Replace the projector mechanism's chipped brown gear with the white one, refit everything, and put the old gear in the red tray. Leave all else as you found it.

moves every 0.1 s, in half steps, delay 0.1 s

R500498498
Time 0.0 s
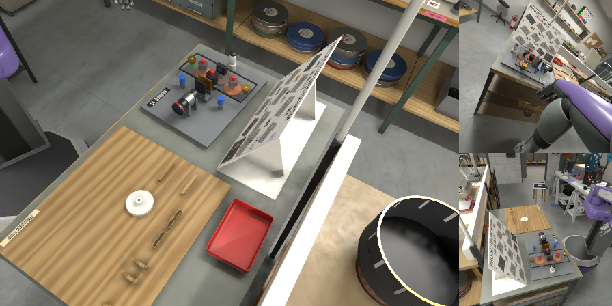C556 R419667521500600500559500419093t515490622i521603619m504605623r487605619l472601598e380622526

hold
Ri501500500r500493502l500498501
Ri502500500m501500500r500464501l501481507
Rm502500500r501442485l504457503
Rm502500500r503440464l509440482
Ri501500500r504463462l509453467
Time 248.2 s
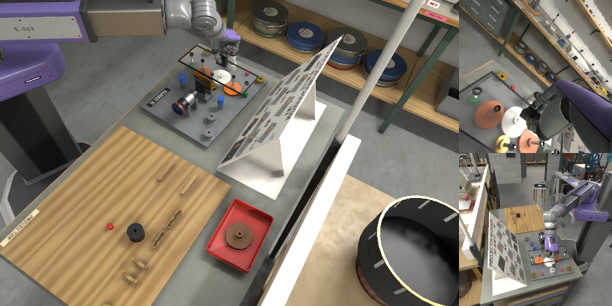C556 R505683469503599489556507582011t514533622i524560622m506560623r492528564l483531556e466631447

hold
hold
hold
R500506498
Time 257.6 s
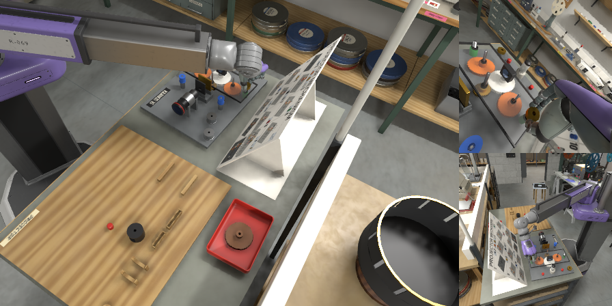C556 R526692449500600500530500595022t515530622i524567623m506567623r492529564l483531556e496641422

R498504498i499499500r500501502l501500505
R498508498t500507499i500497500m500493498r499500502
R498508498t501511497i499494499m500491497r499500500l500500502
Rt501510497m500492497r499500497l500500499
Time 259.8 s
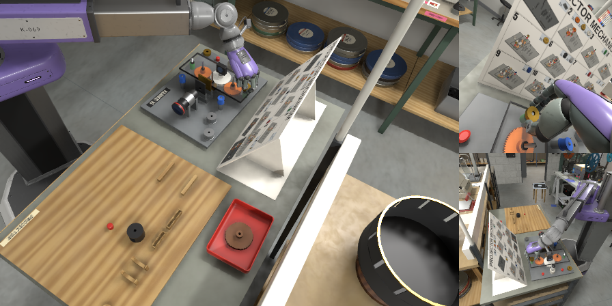C556 R526694449500600501556501417024t515528623i523569623m506567623r492531576l482532568e482642464

R500496500498594502500t501500500i501500500m500502501r500499500
R500496500498552502500i500501500
R502498500498494502500t502500500i500502500m500503500
R500498500500438500500t502500500m500503500
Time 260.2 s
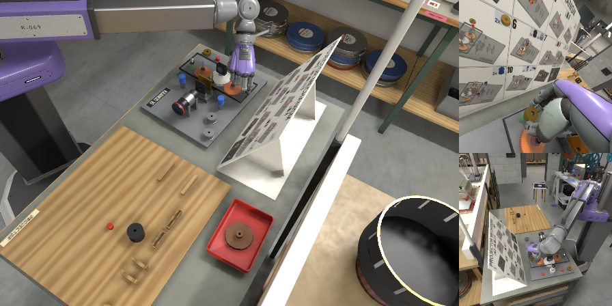C556 R526693449500600500499500400026t514527623i524569623m506568624r492531577l482532568e497642471

R498498500500402500500t501499500i500502500
R498498498500384500500t501495500i500505500m500505500
R498498498500376500500t500493499i500506499m500506499l500500501
R498496498502376498500i500504500m500504499r500501501l500501502
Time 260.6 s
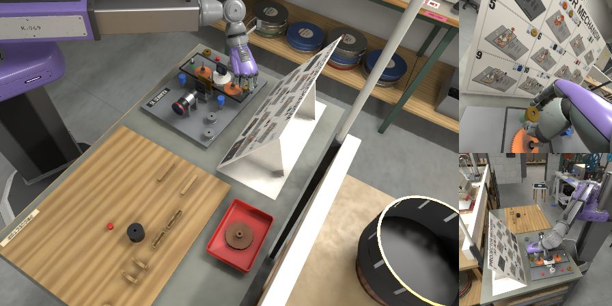C556 R526694449499600500551500414031t515525623i524572623m506571624r492531577l482532568e484642466

R498496500502376498500
R498496498502376498500t500499500l500501502
R500498498502376498500i500499500
R500496496504378498500
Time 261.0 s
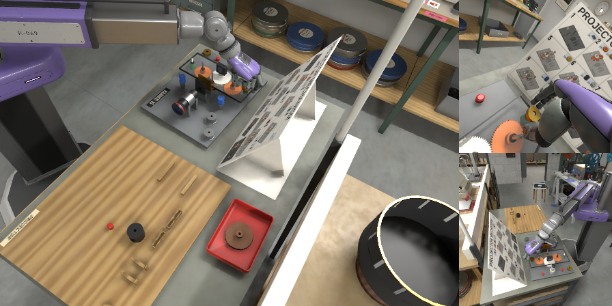C556 R526694450498600499598502481041t515520622i524576623m506575623r492532578l482532570e473642449

R500496496504376498500
R500494498504376498500t500504500i500494500m500497500
R500496500504374500500t500506500i500493500m500495500
R500496498504384500500i500492500
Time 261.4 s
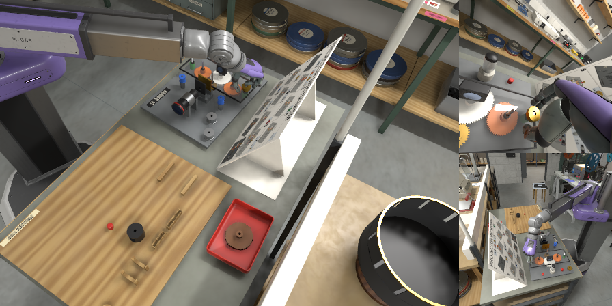C556 R526694449500600498581501558039t515520622i524574623m506575623r492532578l482532570e480642431

R500496498504402502500t500505500m500495500
Rt500504500m500495500
R498496500502506502500t500504498i500495499m500498499
R496498500502562500500t501511496i499491498m500496498r500499496l501499497
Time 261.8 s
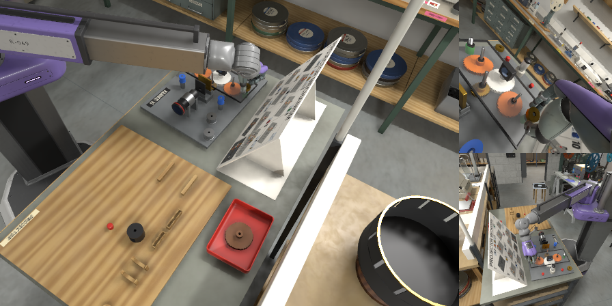C556 R526694449500600499531501595026t515527622i524567623m506568623r492532578l482532570e495642423

R496498500500598500500t500502500i500499499m500498500r499500500l500500501
R498496500500618500500t501504499i499495499m500498500l500500501
R498496500500622498500t503512497i498490498m500494498r500499497l501500499
R498496500500626498500t504520493i498486497m499489496l502499496
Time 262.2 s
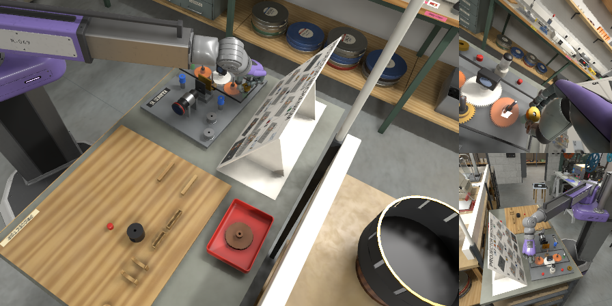C556 R526694449499600500576501565024t514528622i524567623m506568623r491532578l482532570e482642429

R498496500498624498500
R498496500498624498500t503516494m499491497r500499496l502500496
R498496500498624498500t503514496i498489498m500493498r500499496l501500496
R498496500498624498500t503512496i498490498m500494498r500499496l501499496
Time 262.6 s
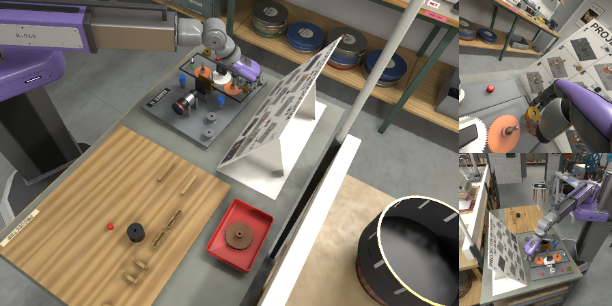C556 R526694449499600501599502487021t514530621i525566623m506566622r492530574l483531565e473642446

R500498498496624498500t503510497i498490498m500495498r500499496l501499496
R500498498496626500500t502507498i498492498m500497499r500499496l501500496
R500498498498624500500t501505499i498493499m500499500r500499496
R498496500498614502500t500503499i499497499r500500499l500500501
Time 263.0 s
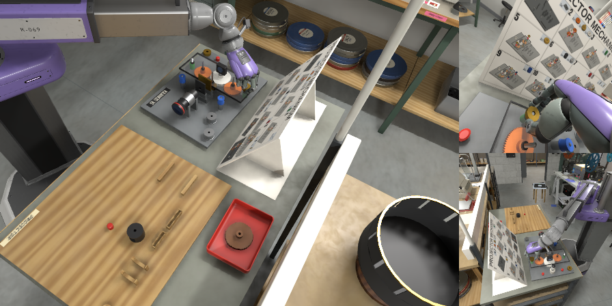C556 R526694449500600501558501418022t516529622i525566623m506566622r492529569l484530560e482642464

R498496498498598502500t500501500i501500500m500501500r500501502
R500496500498568502500t500501500i501501500
R500498500498536502500t501501500i500501500m500501500
Rt501501499i500502500m500502500
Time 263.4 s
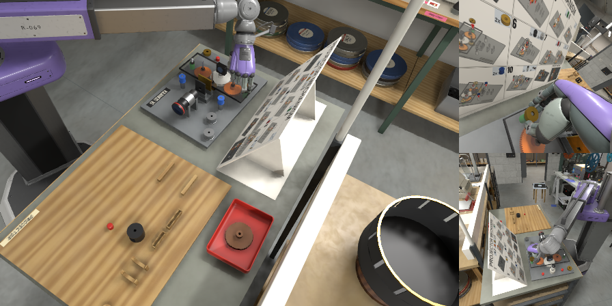C556 R526694449501600501496501400025t514527622i525567623m506567622r492529570l483530560e498642471

Rt501500499
Rt501496499i500505500m500505500r500500501l500500501
Rt501493500i499508500m500507501r500501503l499501505
Rr500500504
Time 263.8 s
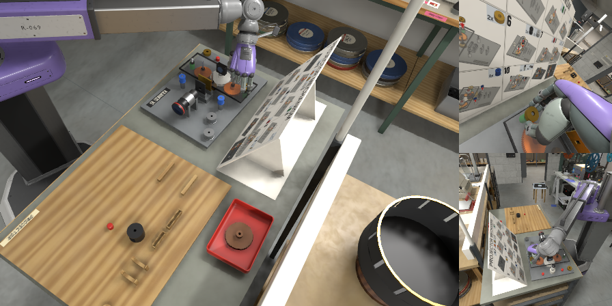C556 R526694449500600500491500400029t515526621i525569623m506569622r492529570l483530561e500642471

Ri499503499r499500504l500500505
R498498498500496500500i499500500r499501503l500500504
R498498498500472500500r500501503l500501502
R498498498500444500500r500501502l500501503
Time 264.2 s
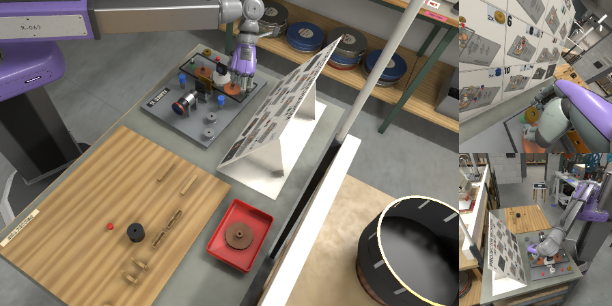C556 R526694449500600500492500400040t515520622i524575623m506575623r491530575l482530567e500642471

R498498500502412500500
R498498500502390498500l500501502
R496498498500378498500l500501502
R496498498500376498500
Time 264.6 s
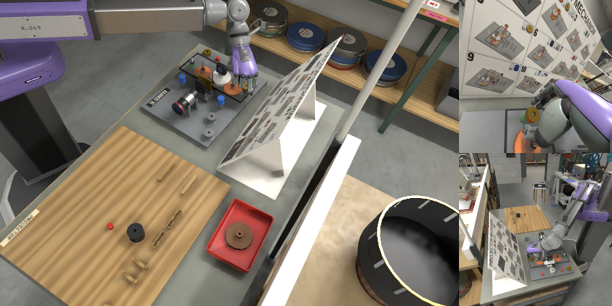C556 R526694449499600500542501409041t516519622i523575623m506575623r491531578l482531569e487642467

R498496498502378498500
R498496498502378498500
R496498496502374498500t496498501
R498498496504376498500
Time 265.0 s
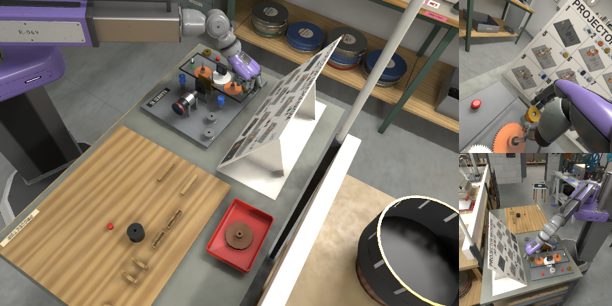C556 R526694449498600499595502470039t517521622i523575623m506575623r491531578l482532570e474642451

R500496496504376498500t499500500
R500496496504374498500t500502500i500495500m500497500
R500496498504374498500t500506500i500492500m500494500
R500496498504378500500i500492500
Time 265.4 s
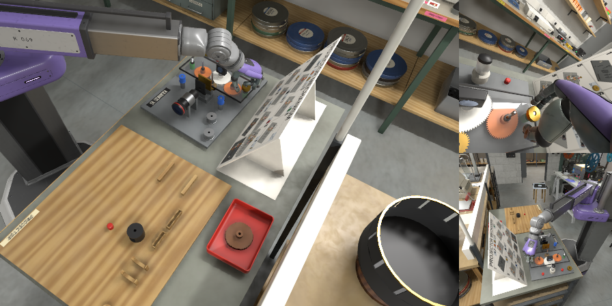C556 R526694449499600498587502550039t515520622i523574623m506574623r491531578l482532570e478642433

R500494500504396500500t500505500m500494500
R500494500504420502500t500505500
R498496500502478502500t501505499i500494499m500497499r500500499
R498496498502534502500t500502500i500499500r500501500
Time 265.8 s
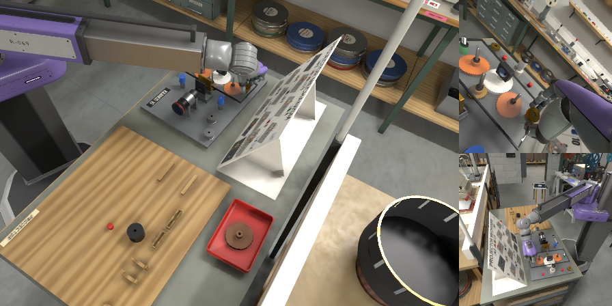C556 R526694449501600499534500594026t515527622i523567623m506568624r491531578l482532570e494642423

R496496498500584500500m501498499r500501500
R498496498500610500500t500502500r500500499
R498498500500622500500i500499499r500499500
R498498500500624498500i500498499m500497499
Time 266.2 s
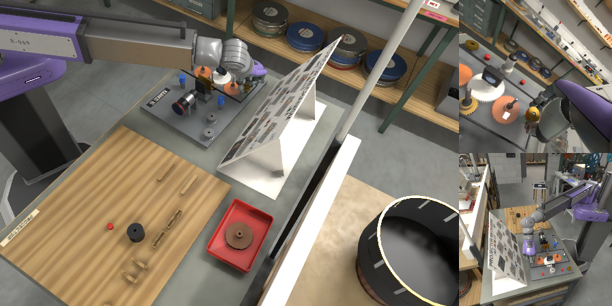C556 R526694449499600499569501572025t514528622i524567624m507568623r491532578l482532570e484642427

R498498500500624498500t501502499m500496499
R500496500498626496500r500500499
R500496500498624498500m499495499
R500496500496624498500m499495499
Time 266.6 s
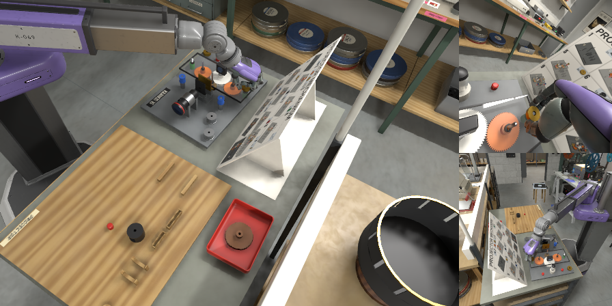C556 R526694449498600501600502498024t515529622i524567623m507568623r491531579l482532570e473642443

R500496500498624498500t500505499m499496499
R500496498496626498500t501511497i499496499m499494498r500499496l501500497
R500496498496626500500t501516495i499493499m500492497l502499496
R500496498496622500500t501512496i499495499m500494498r500499497l501499498
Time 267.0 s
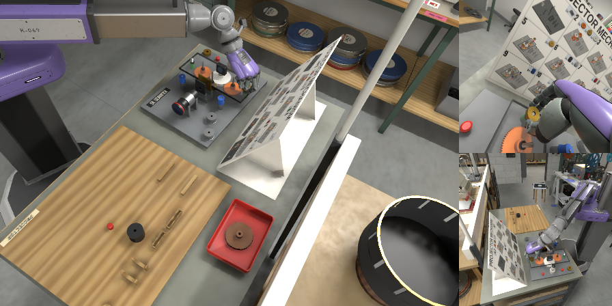C556 R526694449500600502566501425023t515529622i524567623m506567623r492531578l482532570e480642462

R500496498498606500500t500504499i500499500m500499500r500500501l500500502
R498496498498582500500t500499500i500501500m500501500r500501503
R498496498498522502500t500499500i500502500m500501500
R498496500498466502500t500499500i500502500m500502500
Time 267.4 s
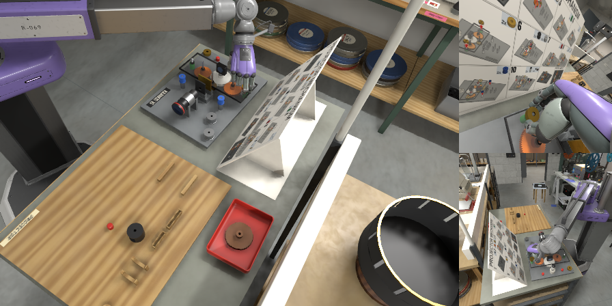C556 R526694449501600500501500400024t515528622i524567623m506568623r492531577l482531569e497642471

R498498500500416502500i500502500m500502500
R498498498500390500500t500497500i500504500m500504500
R498498498500380500500t500492500i500507500m500507500l500501501
R496498498500378498500m500505500
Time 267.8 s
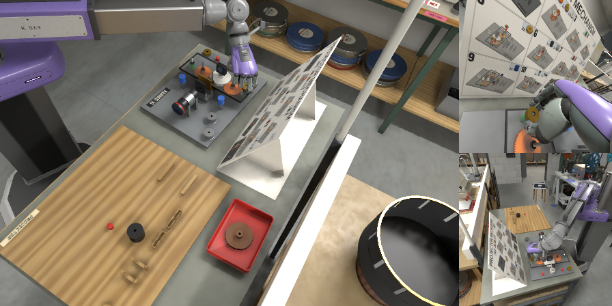C556 R526694449499600500543501410029t515526622i524570623m506570623r492531578l482532569e486642467

R498498498502376498500t500496500i500503500
R498498498502376498500
R498498498502374498500
R498496498504376498500
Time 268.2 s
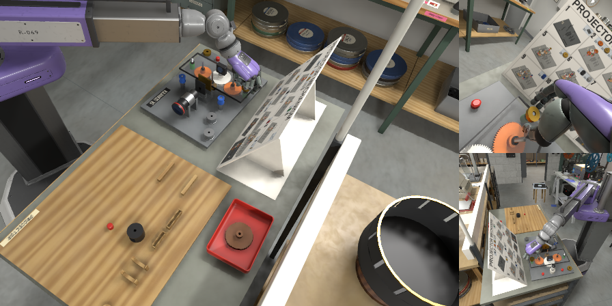C556 R526694449498600499595502470040t516521622i524575623m506575623r492532579l482532570e474642451

R498496496504376498500
R500496498504378498500t500503500i499499500m500497500
R500496498504376498500t500506500i499496500m500494500
R502496500504378500500t500506500m500494500
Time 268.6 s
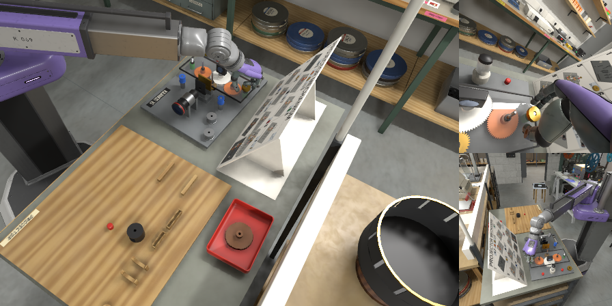C556 R525694449499600498587502550039t515520622i524575623m506575623r492532579l482532570e478642433

R502494498504394500500t500505500i500496500m500494500
R502494498502414502500t500504500i500496500
R500496498502450502500i500496500
Rt500501499i501500500m500498499
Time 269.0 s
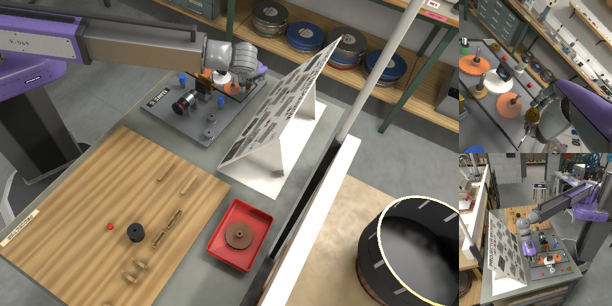C556 R526694449501600499533501594027t515527622i523570623m506567623r492532579l482532570e495642423

Rt500509497i500498499m500494498r500499498l500500499
Rt501515495i499495499m500491497r500499496l501499496
R498496500t500509498i499497500m500494498
Rt501510498m499493498r500499496l502499496
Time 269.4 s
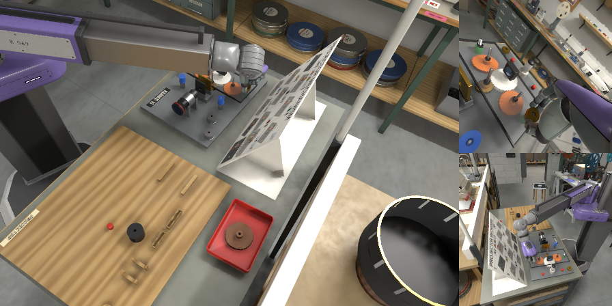C556 R526694449500600500524500597023t515529621i523567622m506566623r492531577l482532568e498642423

Rt501512496i500496499m499492497r500499496l501500496
R496494502t501513496r500499496l501499496
Rt501511496i500497499m500493497r500499496l501499496
Rt501511497r500499496l501500496
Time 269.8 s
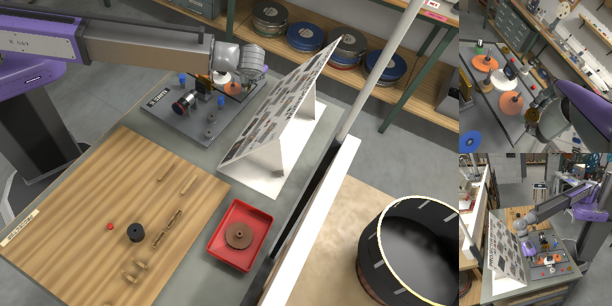C556 R526694449500600500524500597022t515529622i524567622m506566623r492530572l483531563e498642423

Rt501514495i499497499m500492497r500499496l501500497
Rt502518494i499494499m500490497r500499496l500500498
Rt502520493m500490496r500499496l500500498
R496496500500514500500t502521493i499493499m500488496r500500496
R496496502500540500500t502520493m500489496
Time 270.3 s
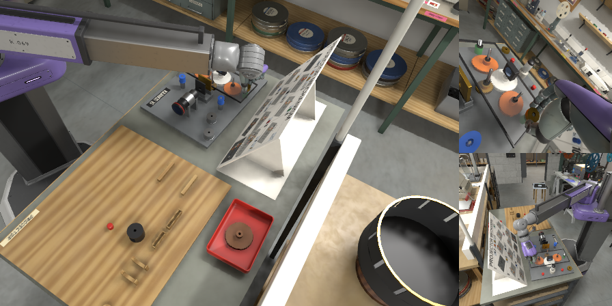C556 R526694449500600500524500597022t515529622i523566622m506565623r492528567l484531558e497642423

R496496502500572500500t502517494i499494499m500490496r500500497
R496498502500600498500t502513496i500496499m500492497r500500497
R496498502500618498500t502511497i500498500m500493498
R496496500500624498500t502508498i500499500m500494498
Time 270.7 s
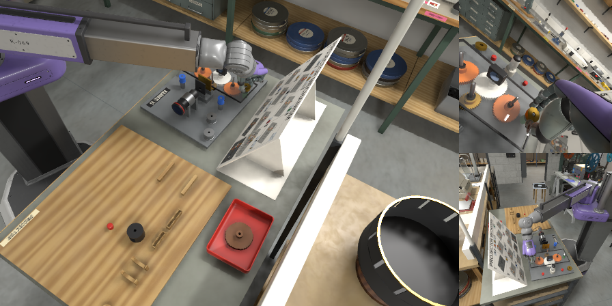C556 R526694449499600500562501579022t514529622i523566623m506566623r492528565l484531556e487642426

R496496500500626498500t503507498i500499500m500495498r499501498
R496498500498626498500t503505499i500499500r499501499l500500503
R496498502498624498500t502503499i500500499m499495498r499501501l500500504
R498498500498622498500t502502500m499495499r500501503l500500505
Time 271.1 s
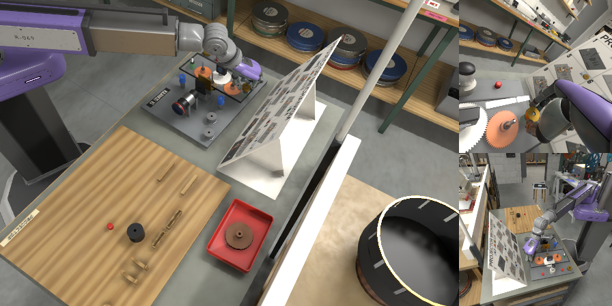C556 R526694449499600501600501507023t515529622i524568623m507567623r492529565l483531557e474642441

R498498500498626498500i499498500r500501503l500500505
R498498498496626500500t502507498i499495499m500492497
R500498500496624500500t502514495i499492498m500489496r500500499l501500502
R500496500496626500500t502515495i499492498r500500496l501500499
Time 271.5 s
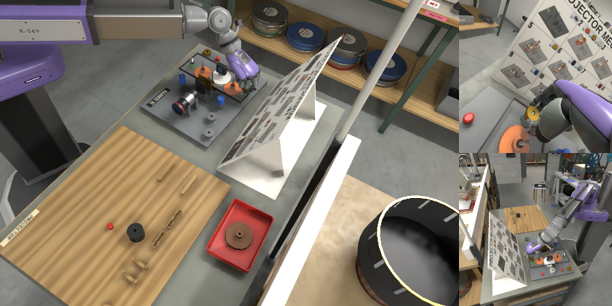C556 R526694449500600501574501432023t516529622i524568623m506566623r492530569l483531561e478642460

R500496500498616500500t500507498i499497500m500496499r500500498
R500496500498598500500t500499500i500501500m500501500r500500501l500500501
Ri500501500m500502500l500500501
R500496498498492502500t501499500i500502500m500502500r500500501
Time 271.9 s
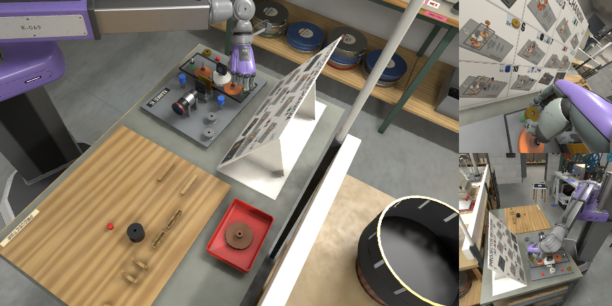C556 R526694449501600501506501400023t515528622i524568623m506566623r492530568l483530560e495642471

R498498498500438502500i500502500m500501500
R496498498500402500500t501499500i500502500m500502500
R496498498500384500500t500495500i500505500m500505500l500500501
R498496498500376498500t499493500i500507500m500508500r499501503l500501504
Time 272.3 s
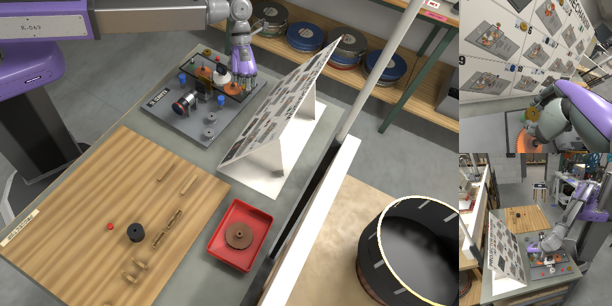C556 R526694449499600501533501406027t516527622i524570623m506568623r492530569l483530561e489642468

R498498498500376498500i500505500m500506500l500501505
R498498498502376498500i500501500r499501503l500501505
R498498498502376498500r500501503l500502504
R500496498502376498500t499498500r500501503l500501502
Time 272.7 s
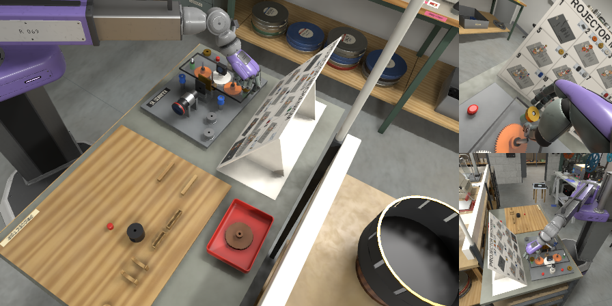C556 R526694450498600499592501460039t516522622i524576623m506576623r491531573l482531565e474642454

R500496498502376498500l500501502
R500496496504376498500r500500502l500500502
R500498496504376500500t500503500i500499500m500495499l500500503
R500496496504374500500t500505500i500495500m500494499
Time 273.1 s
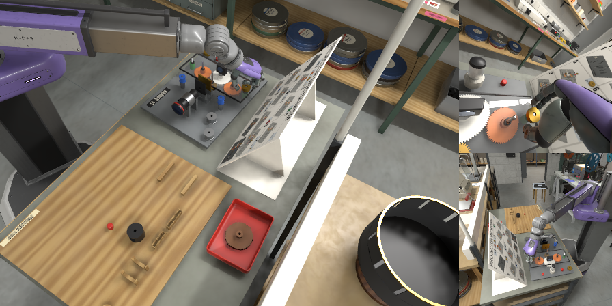C556 R526694450499600498591502540040t515520622i524575623m506576623r491532577l482532568e477642435

R500496498504384500500i500492500r500500501
R500496498504402500500t500504500i500497500m500496500
R500498498504448502500t500503500i500497500m500496500
R498498498502508502500t500503500i500497500
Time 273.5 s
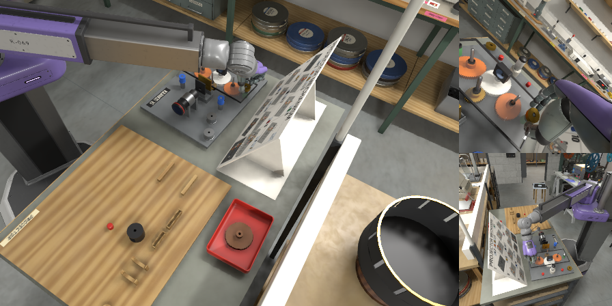C556 R526694449501600499538501593029t515525622i524569623m506570622r491532578l482532570e493642424

R496498500502564502500i499500500m500499500r500500499
R496496500500600500500t501510497i499496499m500496498r500499497l501500498
R498496498500616500500t502518494i499492499m500491497r500499496l502499496
R498496500500624500500t503520492i499490498m500489496r500499496
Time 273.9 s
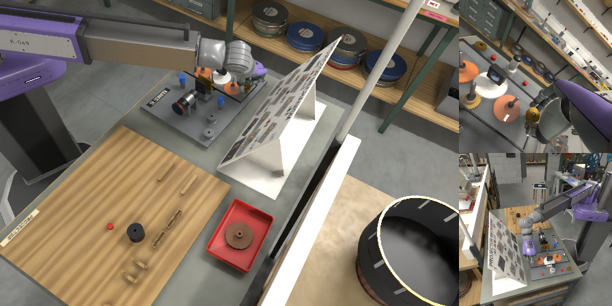C556 R526694449499600500562501579025t514528622i523567622m506568623r491532578l482532570e487642426

R498498500500624498500t503520493i499489498m499489496r500499496l502500496
R498498500498626498500i499488497m499488496r500499496l502500496
R498496500498624498500r500499496l501499496
R498496500498624498500t503518493i498489497r500499496l500499496
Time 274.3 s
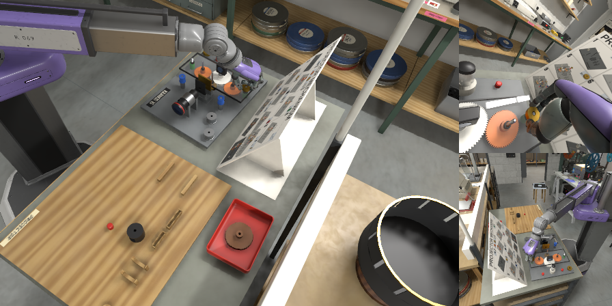C556 R526694449499600501600501508021t514531621i524567623m506567622r492530573l483531564e474642441

R498498500496624498500t503516494i498490498m500490497r500499496l500499496
R500496500496624500500t503515495i498491498m500491497r500499496
R500496500496624500500t503514495m500492497r500499496l501501498
R500496500498626500500t502513496i498491498m500493498r500500496
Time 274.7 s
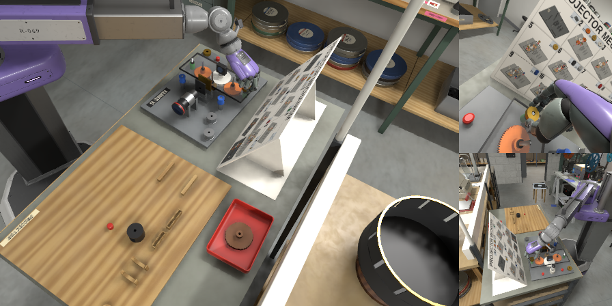C556 R526694449500600501573501432021t515530621i524567623m506566622r492529569l483530559e478642460

R500496500498616500500t501507498i499496499m500497499r500500499l500501500
R500498498498598502500t499500500i501500500m500501500r500500502l500499501
R498498498498566502500i500501500
R498498498498534502500t500500499i500501500m500501500
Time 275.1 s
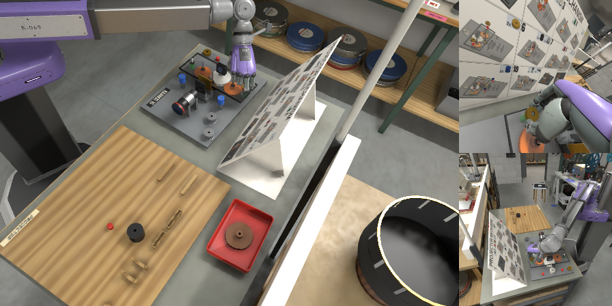C556 R526694449501600501506501400023t515529622i524567623m506566623r492529567l483531558e495642471

Ri500502500m500501500
Rt501500500i500502500m500502500
Rt501496500i500505500m500505500l500500501
Rt502492500i500506500m500507500r500501503l499501505
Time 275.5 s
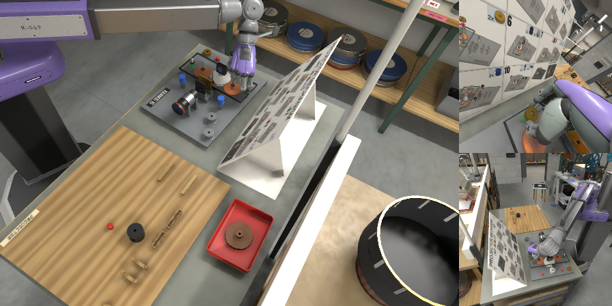C556 R526694449500600500491500400027t514527621i524569623m506568623r492528569l483530559e500642471

Rt502492500
R500498498t500496500r500501503l499502508
R500500498r499501503
Rr499501503
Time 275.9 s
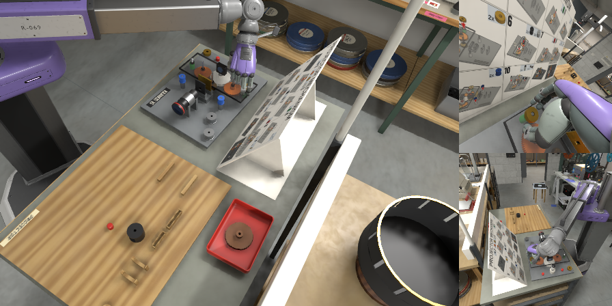C556 R526694449500600500491500400040t516519621i524575623m506575623r492529572l482531564e500642471

Rr500501503l500501502
Rr500501503l500501502
Rl500501502
R498498500500496500500l501500503
R500498500500474500500
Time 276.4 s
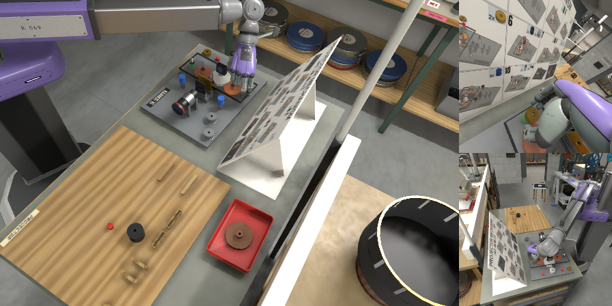C556 R526694449500600500491500400041t515519621i524575623m506575623r492531577l482532569e500642471

R500498500500444500500
R498498500502412500500
R496496500502390498500
R496496498502378498500
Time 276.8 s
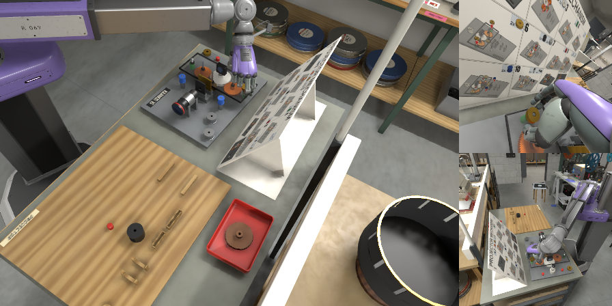C556 R527694449499600500523500403041t515519621i524575623m506575623r491531578l482532570e492642469

R496496498500374498500
R498498498500376498500
R498498498502376498500
R496498496504378498500t498498501
